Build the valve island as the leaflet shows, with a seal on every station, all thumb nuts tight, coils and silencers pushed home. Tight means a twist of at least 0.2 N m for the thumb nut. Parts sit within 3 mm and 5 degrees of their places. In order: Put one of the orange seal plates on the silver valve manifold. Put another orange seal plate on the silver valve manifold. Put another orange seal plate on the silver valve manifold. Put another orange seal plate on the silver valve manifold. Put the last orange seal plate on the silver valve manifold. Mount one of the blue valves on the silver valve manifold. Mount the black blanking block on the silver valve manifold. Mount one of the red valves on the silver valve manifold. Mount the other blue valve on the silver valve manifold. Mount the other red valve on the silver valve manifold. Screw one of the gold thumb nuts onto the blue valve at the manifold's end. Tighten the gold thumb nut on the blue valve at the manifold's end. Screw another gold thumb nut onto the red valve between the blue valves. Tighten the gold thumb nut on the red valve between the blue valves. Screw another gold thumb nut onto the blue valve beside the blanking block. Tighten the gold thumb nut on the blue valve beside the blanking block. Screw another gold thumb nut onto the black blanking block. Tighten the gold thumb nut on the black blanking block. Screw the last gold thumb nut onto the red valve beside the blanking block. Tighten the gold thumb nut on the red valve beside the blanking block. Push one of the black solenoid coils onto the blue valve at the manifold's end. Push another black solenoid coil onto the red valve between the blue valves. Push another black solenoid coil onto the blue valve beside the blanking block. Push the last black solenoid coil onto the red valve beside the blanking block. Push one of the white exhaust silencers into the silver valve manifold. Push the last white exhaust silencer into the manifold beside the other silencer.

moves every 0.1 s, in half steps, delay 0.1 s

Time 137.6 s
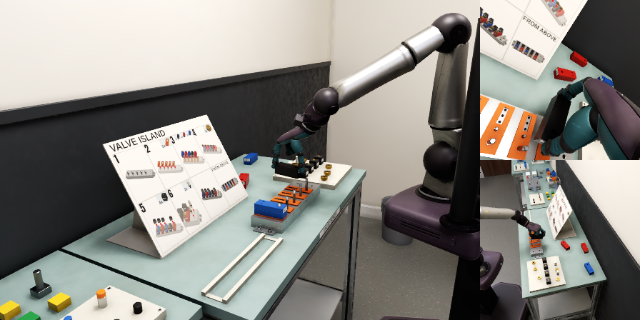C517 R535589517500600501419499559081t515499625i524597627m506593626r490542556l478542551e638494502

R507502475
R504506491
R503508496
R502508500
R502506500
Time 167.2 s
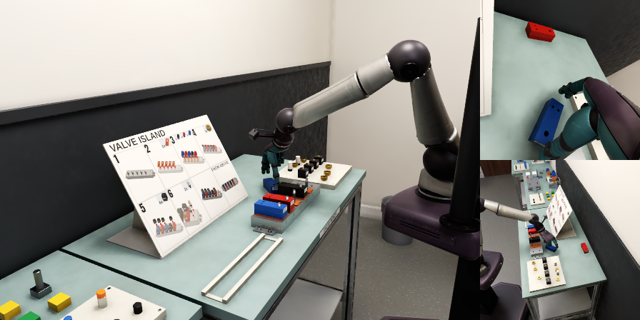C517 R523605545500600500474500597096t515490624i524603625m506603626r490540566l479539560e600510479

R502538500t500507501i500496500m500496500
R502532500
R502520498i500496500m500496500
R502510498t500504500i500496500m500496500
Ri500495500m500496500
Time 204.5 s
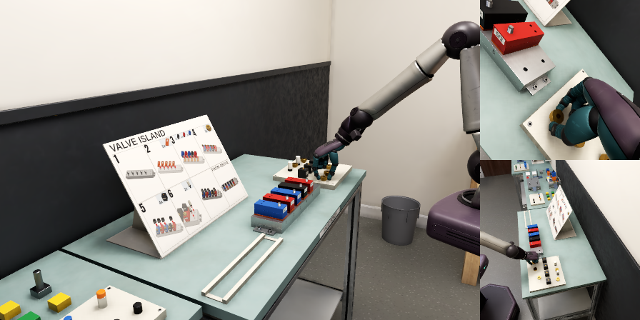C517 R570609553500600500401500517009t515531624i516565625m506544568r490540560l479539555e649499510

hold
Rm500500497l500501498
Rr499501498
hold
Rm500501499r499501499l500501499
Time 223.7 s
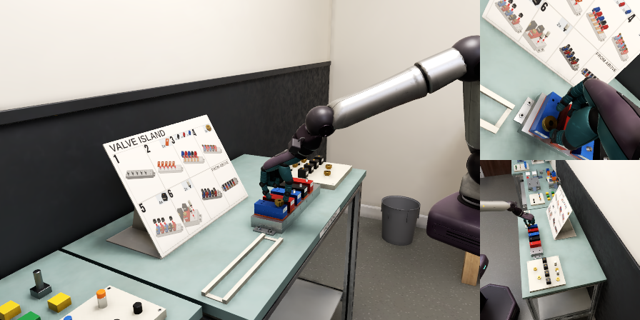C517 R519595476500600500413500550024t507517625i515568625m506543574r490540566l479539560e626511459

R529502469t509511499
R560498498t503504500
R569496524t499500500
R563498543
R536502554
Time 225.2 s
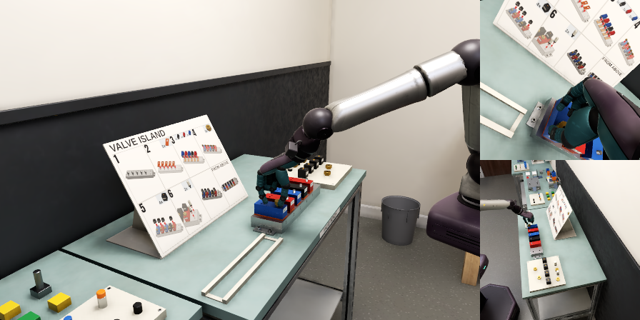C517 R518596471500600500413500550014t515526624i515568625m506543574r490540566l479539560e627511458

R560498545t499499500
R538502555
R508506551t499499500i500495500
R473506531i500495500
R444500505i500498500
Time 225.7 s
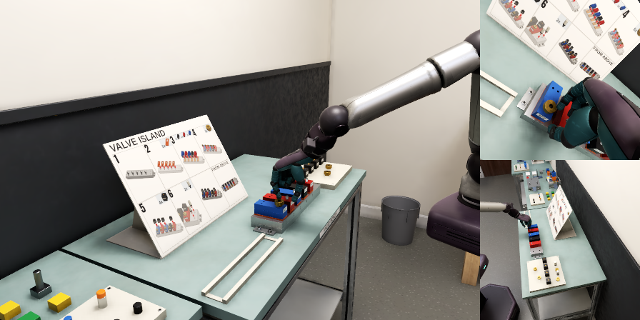C517 R527595479499600500413500550015t516526624i515568626m506543574r490540566l479539560e632506462

R437498477
R444498456i500501500
R468498447
R497500446t507508500e500512467
R533506470t507507500
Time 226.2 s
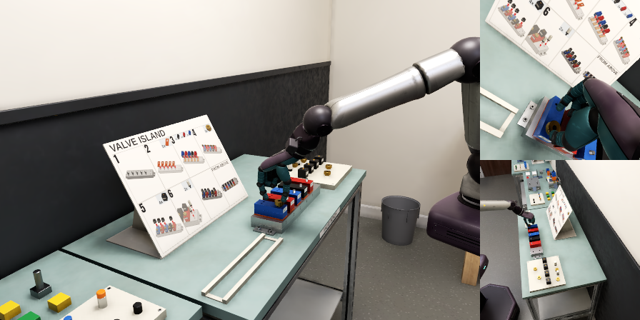C517 R517594475500600500413500550019t510521624i515568626m506543574r490540566l479539560e626510460

R560500496t502503500
R569496524t499500500
R560498545
R536500554
R508506553t500499500i499495499
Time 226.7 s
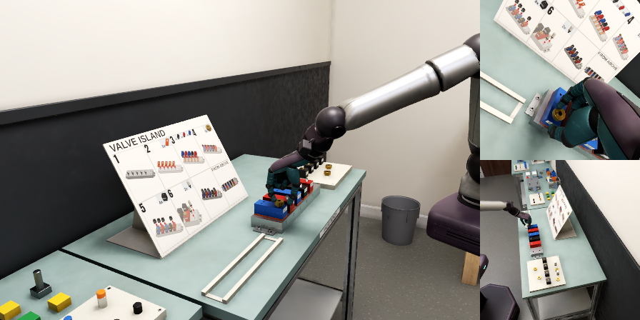C517 R526594474498600500413499549016t515527624i516573626m506543574r490540566l479539560e634506460

R490508539i499495499
hold
Ri500499500
hold
Ri500501500
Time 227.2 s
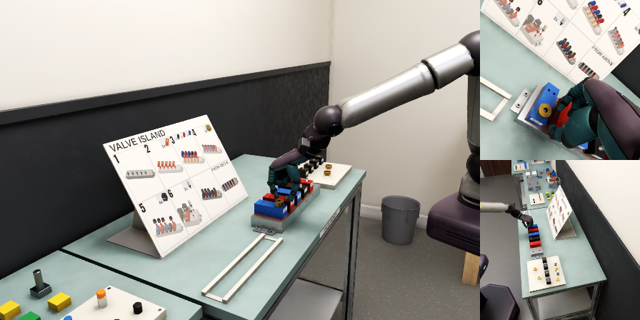C517 R526595480500600500413500550014t515526624i515567625m506543574r490540566l479539560e632506462

hold
R499498496500496500500t500498500i500502500
R488502479502482500500
R479504463502466500500
R480506465500454500500
R490504480500450500500
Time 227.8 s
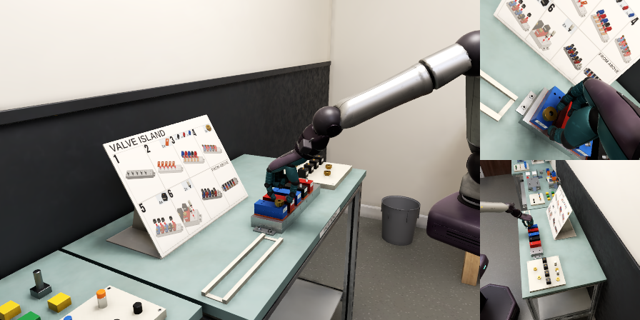C517 R523596477500600501408500540017t515524624i515569625m506543574r490540566l479539560e631507463

R497500493500448500500
R500498498500446500500
R502498500500446500500
R502498500498450502500
R502496500498464502500
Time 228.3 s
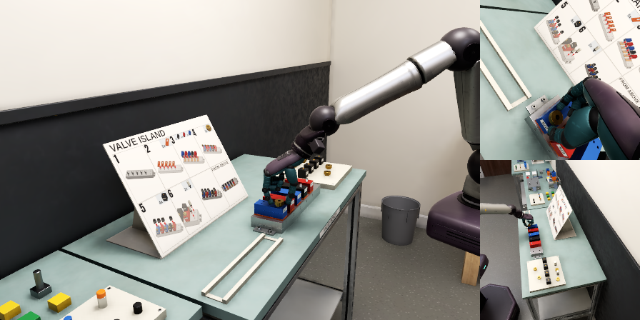C517 R522597475501600501400501505017t515524624i515569625m506543574r490540566l479539560e629504476

hold
hold
Rt500506500i500496500
R504500501
Ri500496500
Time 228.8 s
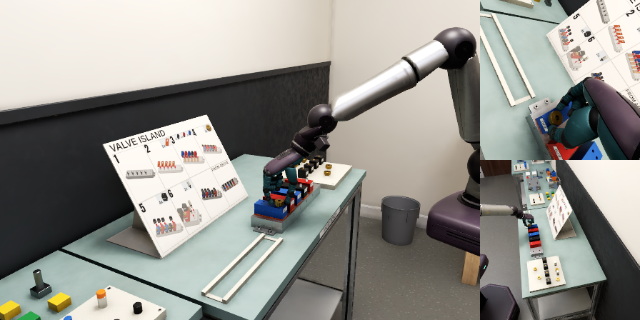C517 R522596475500600500400500493014t515526624i515568625m506543574r490540566l479539560e628504483

Rt500500499i500495500
Rt500499500i500498500
Rt502520494i503482494m500500498r500500499l500500499
Rt504537484i506466483m500500497r500500497l500500497
Rt506546474i509457473m500500497
Rt506545475m500500497r500500497
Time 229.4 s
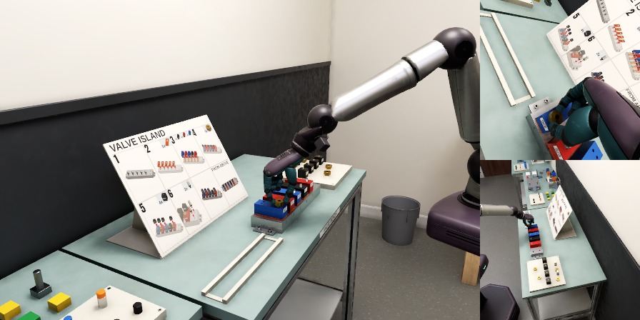C517 R522597475500600500400500493008t515531624i516563625m506543572r490540564l479539558e628504483

R502498500500504500500m500500497r500500497l501501498
R500498500500508500500i509457474m500500497l501501498
R500498500500512500500m500500497r500500497l501501498
R500498500500518500500m500500497r500500497l500500498
R502498500500526500500
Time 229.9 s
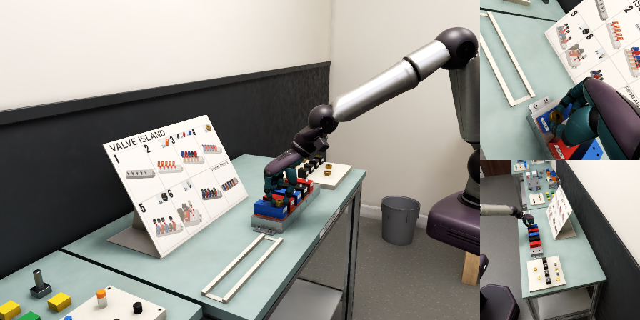C517 R522597475500600500400500498007t514532624i516564625m507544568r490540560l479540554e628504482

R502500500502536500500m500500497r500501497l500500498
R502498502502542500500
R500498502502540502500
R500498502500530502500t509543475m500501498r500501499l500501499
hold
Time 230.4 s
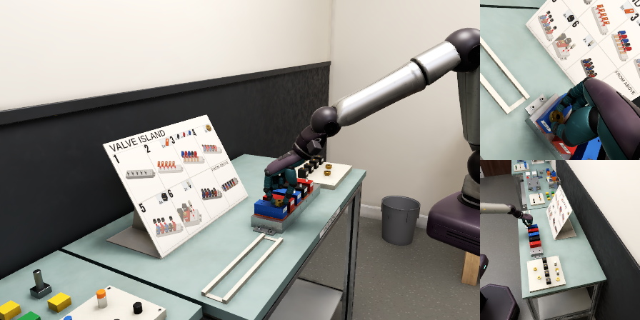C517 R522597475500600500402500521007t513532624i516564625m507544564r490541557l479540552e629505472

hold
Rt510543475r499502499l500501499
hold
hold
R502498502500510500500
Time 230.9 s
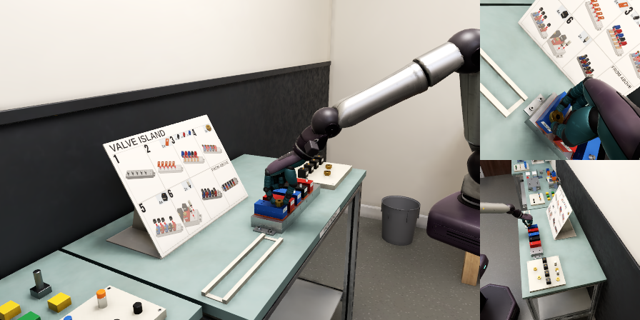C517 R522597475500600500403500526007t513532623i516564625m507545563r490543556l478542551e629505469

R502498502500524500500
R500498502500538500500
R500498502502548500500
R500498502502552500500
R500498502502552500500
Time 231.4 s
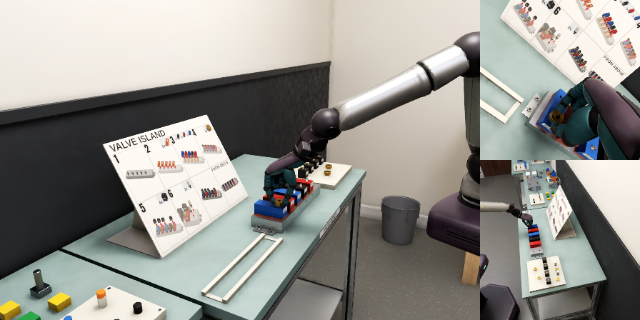C517 R522597475500600500411500545007t514532623i516564625m507545563r490543556l478542551e629507463

R500498502500552500500
R502498502500552500500t510544475i509457475
R502498502500552500500e481540445
R502498502500554500500
R502498502500554500500
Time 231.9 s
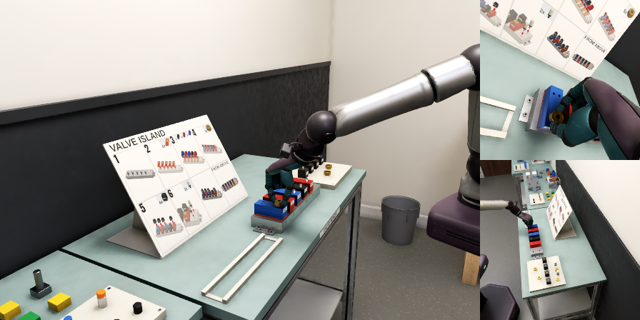C517 R522597475500600500432500573007t514532624i516564625m507545563r490543556l478542551e627513452

R502498502500554500500
R502498502500552500500
R502498502500552500500
R502498502500552500500
R502498502500554500500
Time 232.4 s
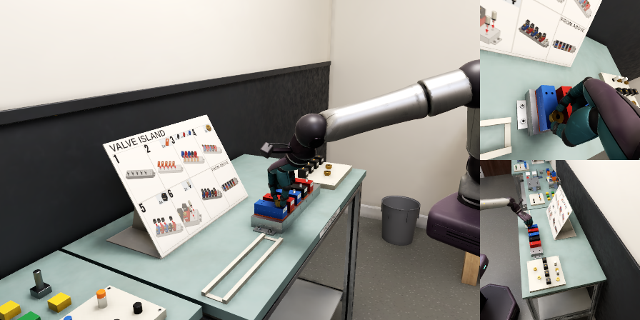C517 R522597475499600500461500592007t513532623i516564625m507545563r490543556l478542551e623521444

R503498505500554498500
R503498505500554498500t514543475
R503498505500552498500
R504498503498552500500
R504498503498546500500
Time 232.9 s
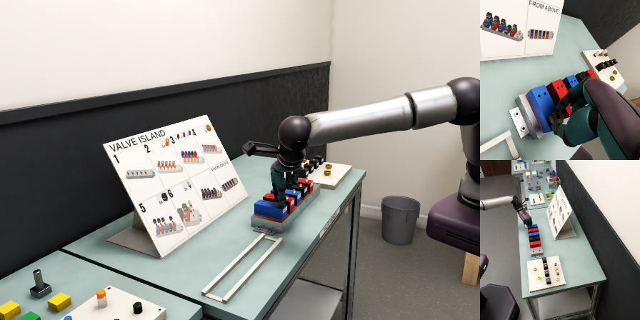C517 R522597475499600501499499600007t511532623i516564625m507545563r490543556l478542551e613531442

R504498503498538500500
R504498503500528498500
R505498503500522498500t516544474i508458475
R502498500500500500500
hold
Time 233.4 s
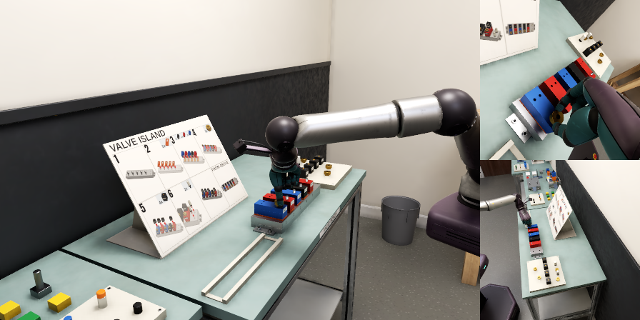C517 R522597475500600501518499598006t510533623i517564625m507545563r490543556l478542551e609535443

Rt518544474
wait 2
Rt518543475i508459476
Rt509522492i502478492
Rt499500500i500500501
R504496501t500498500i501503500
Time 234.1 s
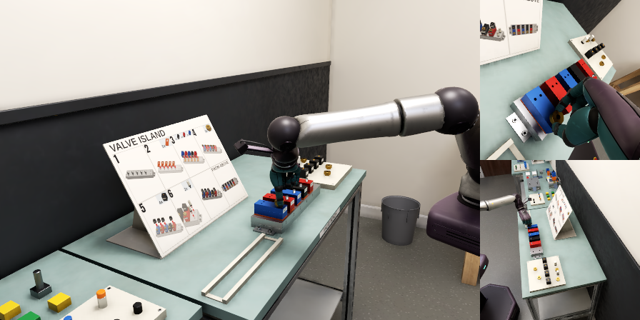C517 R522597475499600501513499599008t510532623i516564625m507545563r490543556l478542551e610534443

Rt500496500i501504500
Rt503491500i500507500m500499503r500498502l500499502
Rt505491500i499508500m500499507r500499504
Rt505495501i499503500m500498507r501497505l501498505
Ri499499500m500500506r500499506l501497504
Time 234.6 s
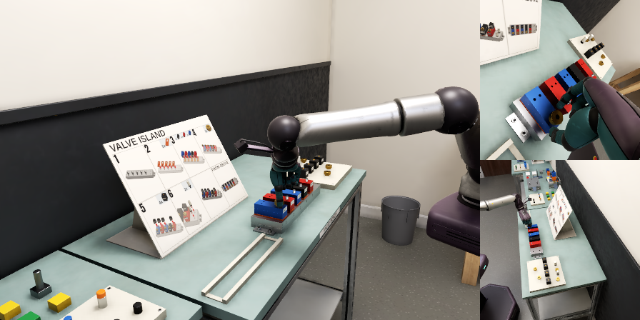C517 R522596475499600501514500599021t513522624i516573625m507543567r490541558l478541553e610534443

Rm500500505l501498505
R502498500r500500504l500499504
Rt500501500
R502496500r500500502
hold
Rm500501501r500500501
hold
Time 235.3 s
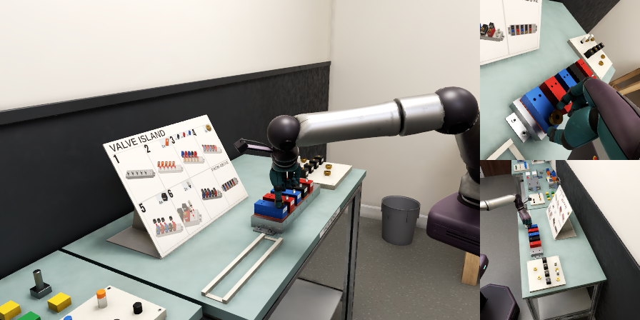C517 R522596475499600501514500599019t515523624i515571625m507543573r490540565l478539559e610534443

hold
R502492500
R502484500
R504470501
R507460506t500498500i499502500
R514464521
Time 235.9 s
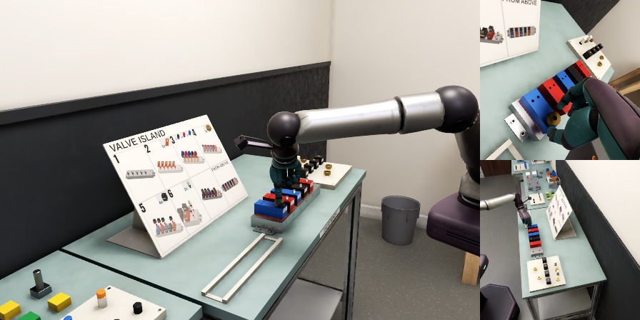C517 R522593475499600501514500599020t515523624i515571625m507544574r490540566l478539559e610534444

R526474542500498500500i500502500
R543486570
R557492593500496500500
R568496610500496500500
R572498619500494500500
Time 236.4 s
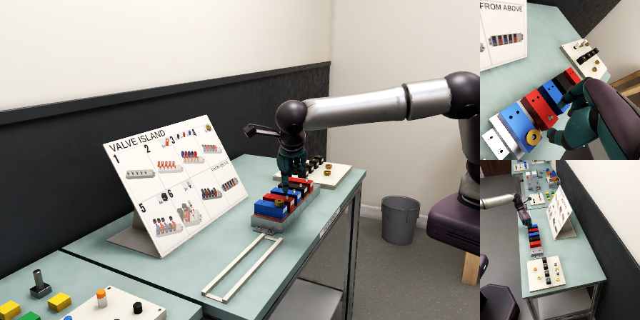C517 R530589489499600500512500599023t515521624i515573625m507544574r490540566l478539559e616524446

R575500621500494500500
R575500621500494500500
R575498623500494500500
R575498623e532462533
R575500623500496500500
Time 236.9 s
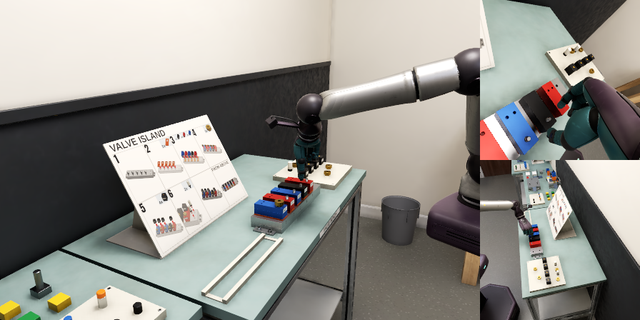C517 R543589510499600500508500600023t515521624i515573625m507544574r490540566l478539559e623516452

R577500624500496500500
R577500622500494500500
R577500622
R575502621502494500500
R575506623
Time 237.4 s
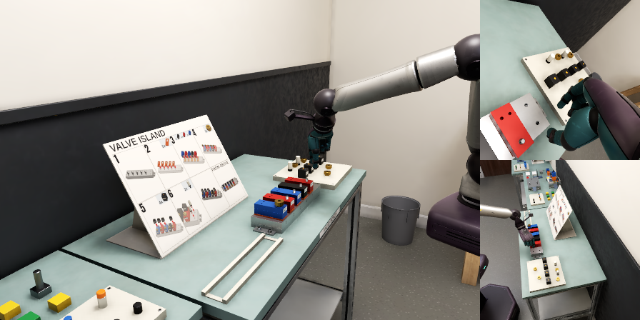C517 R557590535500600499505501600023t515521624i515573625m507544574r490540566l478539559e629509460

R575522623502494500500
R573540621
R568554610500496500500
R559560594500496500500
R543550568
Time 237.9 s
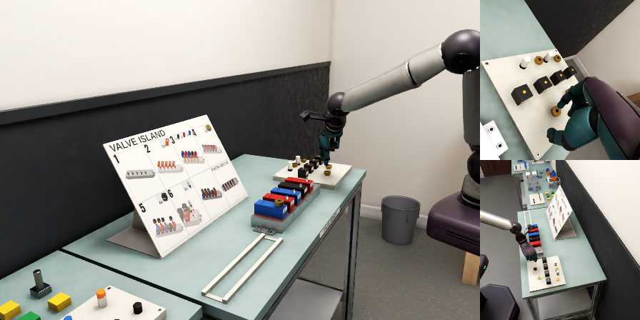C517 R572597560500600499501501600023t515521624i515573625m507544574r490540566l478539559e627506473

R530534543
R516516522
hold
hold
hold
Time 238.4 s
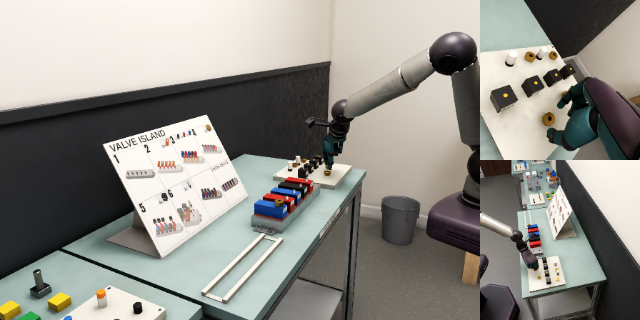C517 R576602565500600499501501600023t515521624i515573625m507544574r490540566l478539559e625507476

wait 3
R502500498
hold
hold
R502504500500498500500
R502512502
R502526502
R502536502502500500500t501506500i500495500
R502536500
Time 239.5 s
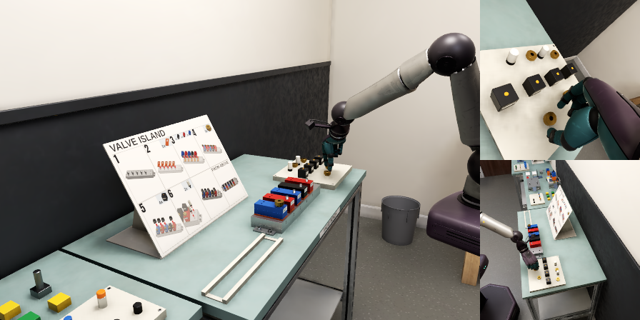C517 R575604566500600499500501600023t515521624i515573625m507544574r490540566l478539559e624507476

R502528500t500505500
Rt500504500i500495500
Rt500504500i500495500
Rt500504500i500495500
R502500498t500504500i500499500
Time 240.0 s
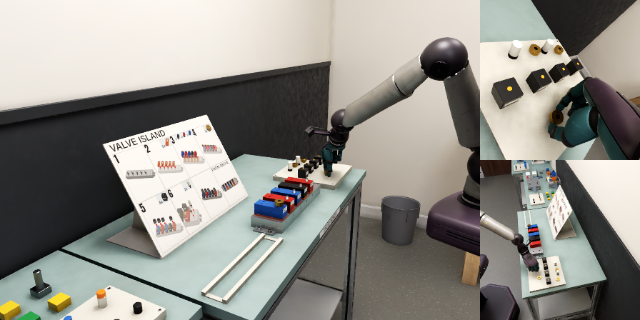C517 R575609566500600500500500600011t515528625i515566626m507544574r490540566l478539559e620510476

Rt500504499i500496499
Rt500508497i501491497m500500497r500500498l501501498
Rt501512496i502486496r500500497
Rm500500497l501501497
Rm500500497r500500497
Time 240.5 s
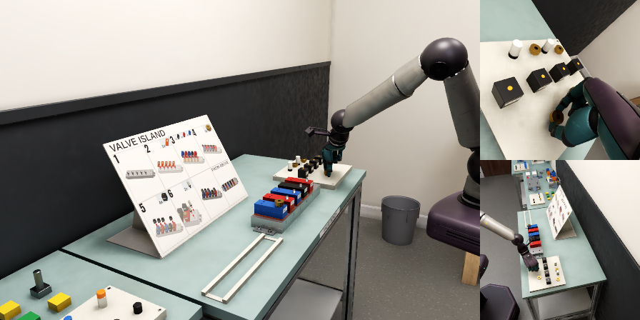C517 R575609566500600500500500600009t515530624i515564625m507544572r490540564l479540557e620510476

Rm500500497r500500497l500500498
R502496500m500500497l500500498
R502490500m500500497r500500497l500500498
R502476498500498500500
R501454496m500500497r500501497l500501498
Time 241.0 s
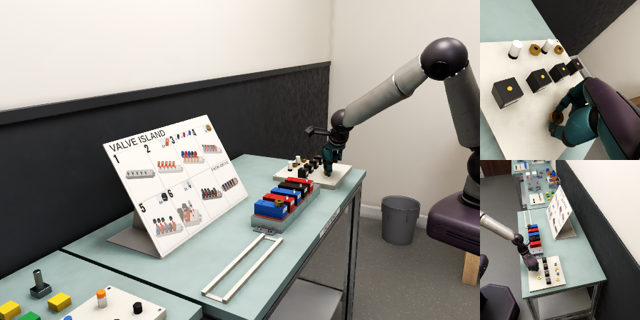C517 R575609566500600500500500600009t515530624i516564625m507544568r490540560l479540554e620510476

R493432482500488500500
R481418462500476500500m500500497l500501498
R464420434500458500500m500500497r499501498l500501498
R448434406500442500500
R438456385500428500500
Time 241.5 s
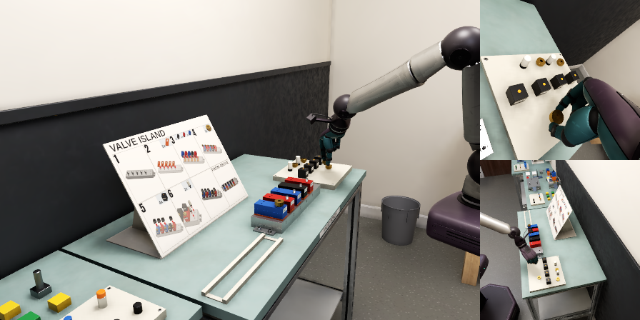C517 R570595557500600500481500598009t515530624i516564625m507544563r490541556l478542551e634502475

R430476373500422500500m500501500r500502499
R429488369500418500500
R427494369500418500500
R427496369500416500500
R429498369498416502500
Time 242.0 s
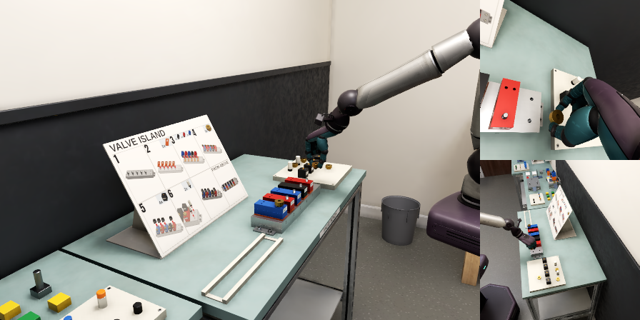C517 R557592535501600501437500578010t515530624i516564625m507545563r490543556l478542551e645498477

R427498369498416502500
R427496369498416502500
R427496369500418502500
R427498369498418502500
R430498373498420502500
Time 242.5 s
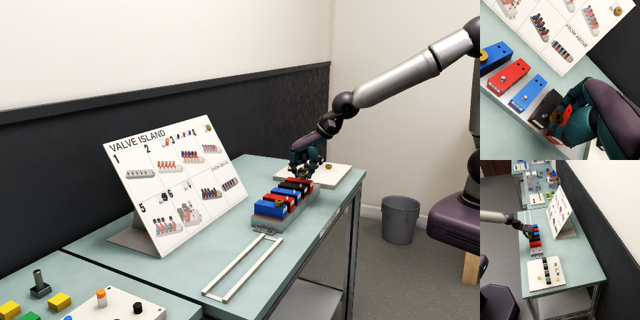C517 R542592509501600501405500531010t515530624i516564625m507545563r490543556l478542551e645497483

R432498380498424502500
R445498399498436502500
R460498427498454502500
R476502456498472502500
R490508480
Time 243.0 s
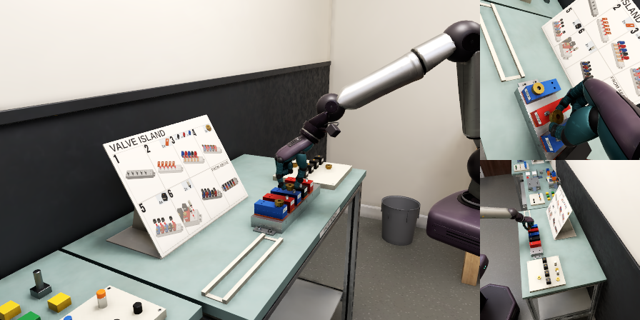C517 R530592488500600501401500487010t515530624i516564625m507545563r490543556l478542551e637500489

R498510491
R500510498
R502508500
hold
hold
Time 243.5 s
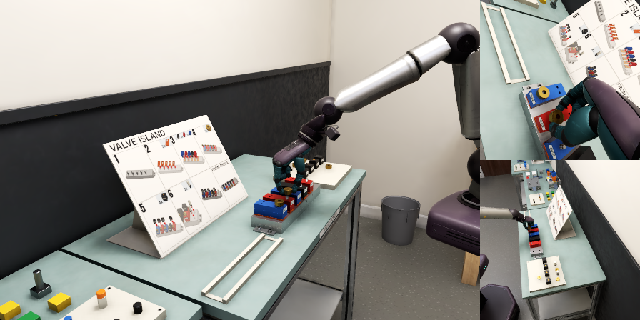C517 R529594486500600500401500483010t515530624i516564625m507545563r490543556l478542551e635501490

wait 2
R502500498
R500502498502500500500
R498504498504500501500
hold
R500502500
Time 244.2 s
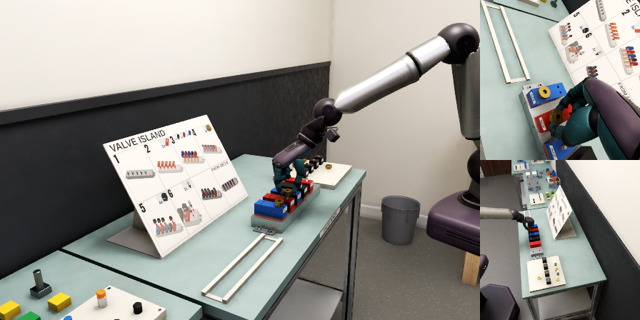C517 R529595486500600501401500483010t515530624i516564625m507545563r490543556l478542551e634501490

R502504500
R502506500
R502510500
R502508500
hold
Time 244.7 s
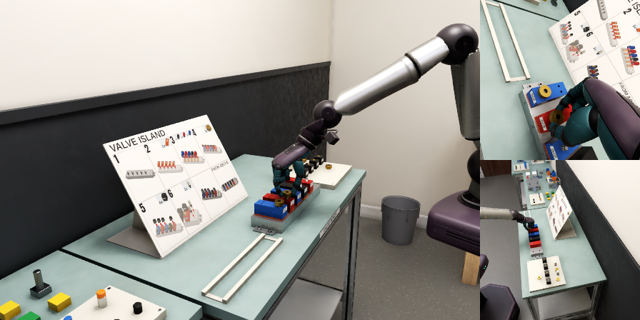C517 R529596487499600502401500483010t515530624i516564625m507545563r490543556l478542551e633502490

hold
hold
R504502499500526500500
R504502499500554500500e505500415
R504502499500578502500
R504502499500588502500t503512497
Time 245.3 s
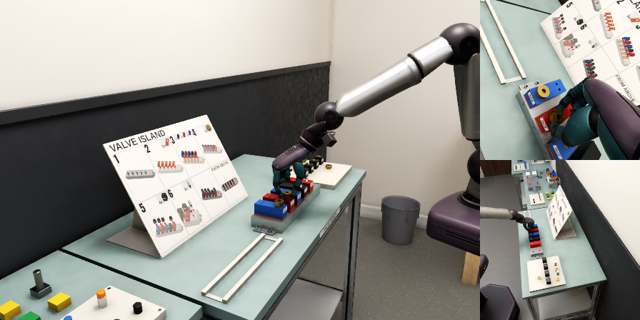C517 R529596486500600501400500498010t514530624i516564625m507545563r490543556l478542551e633502486

R504500499500592502500
R502498498502580502500t502506498i501493498
R502498498504554503500t499500500i500499500
Rt499498500i500502500
R502498500t500497500
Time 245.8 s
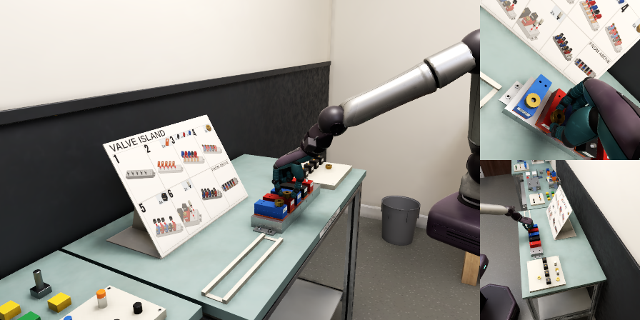C517 R529596486499600502413499548012t513529624i515566626m507545563r490543556l478542551e633506460

hold
hold
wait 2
R499496494498500500500
R492492480496500499500
R497490475
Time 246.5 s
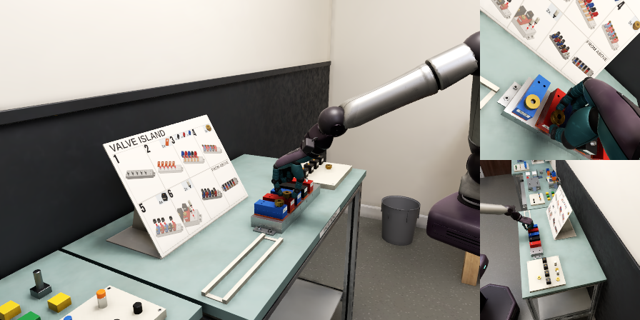C517 R529596486499600502413499550014t514527624i515567625m507545563r490543556l478542551e633506460

R520492482m500499502r500499502l500499501
R542496504498500500500i500501500m500499505r500498504l500498504
R551496531t501499501m499500506r500499503l500499503
R539500549m499500506
R516500554i499489499m500499504r500500502l501500502
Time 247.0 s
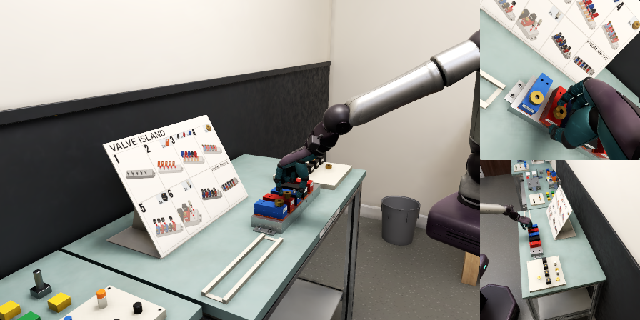C517 R532595485499600500413499549020t514526624i516579627m506544568r490542559l478540554e637505461

R483500535i500486498
R449498510i500495499
R436500483i499500500m500500502r500500502l500500502
R441500459i500502501
R464500448m499500502r500500502
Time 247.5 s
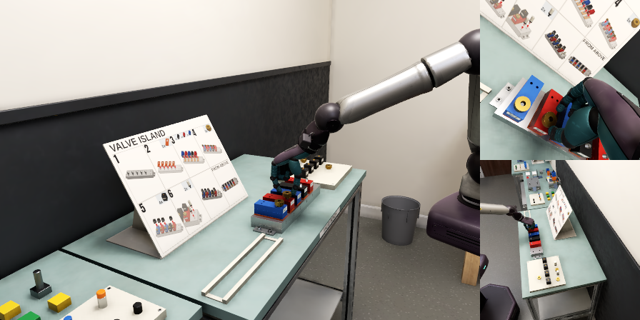C517 R527595489501600500413500550018t511522625i515566625m507543572r490541562l478540556e632506463

R490498447t507508499i500501500r500500502l500500502
R523498466t508512499r500500502
R555498493t503505499
R568496518t500501500m500500501r500499501
R563498541t499499500r500499501l501499501
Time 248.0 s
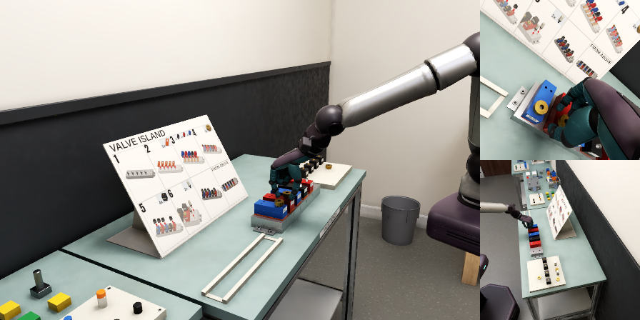C517 R530595483500600500413500550013t516528624i515569626m506543574r490541564l478540559e635506460

R543500552
R517502557i499491498r500499501
R483500535i500487498
R449498508i500496499r500500501e453524490
R436500483i500499500
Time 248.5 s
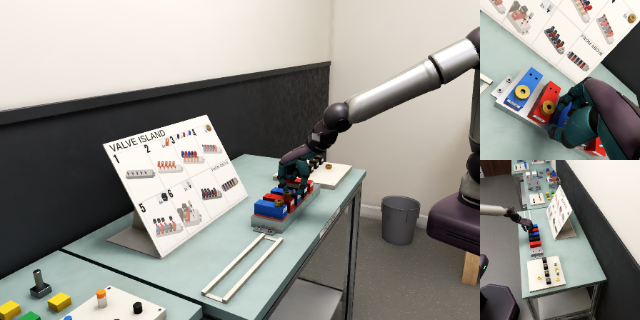C517 R532595490500600500413500550014t516526624i515567625m506543574r490540566l479539559e636504464

R441500459i500501500
R464498448t501501500i500501501
R491498445t507507500
R522498464t507512499
R555498493t502505500
